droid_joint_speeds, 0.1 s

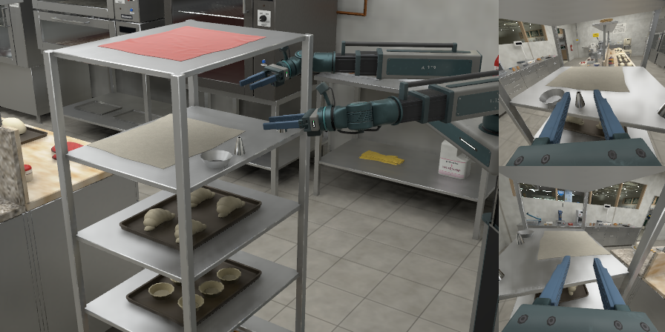R joints 16 51 51 76 -44 100, 743 -203 1408, 88 45 -17, 46 -89 0, 44. L joints 15 52 52 75 -43 101, 747 191 1406, 87 -46 -17, -46 -89 0, 44. Torso joints 959. Camera 1069 1814 1954, -15 -91 -38, -99 16 -1

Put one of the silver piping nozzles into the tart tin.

[0.00, 0.001, 0.001, 0.00, 0.00, 0.00, 0.45, -0.04, 0.025, 0.024, -0.17, 0.02, 0.13, 0.45, 0.000]
